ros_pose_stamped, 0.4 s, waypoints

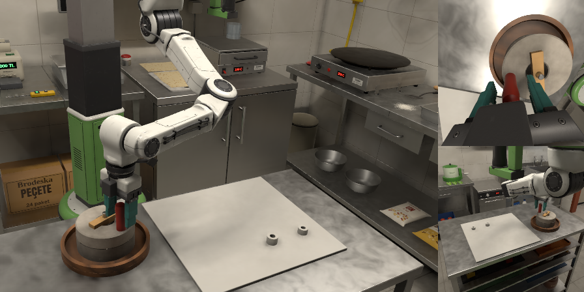R 679 -414 132, -1 -3 -100, -99 -13 1, 59. Base. Camera 1466 -946 782, -60 67 -43, 72 69 7
pose: {position: {x: 0.6792, y: -0.4141, z: 0.1325}, orientation: {x: 0.751, y: -0.660, z: 0.004, w: 0.014}}
gripper: {position: 0.0591}
base: {forward: 0.0000, left: 0.0000, turn_left: 0.000}

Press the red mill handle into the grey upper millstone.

pose: {position: {x: 0.6796, y: -0.4142, z: 0.1402}, orientation: {x: 0.752, y: -0.659, z: 0.004, w: 0.015}}
gripper: {position: 0.0596}
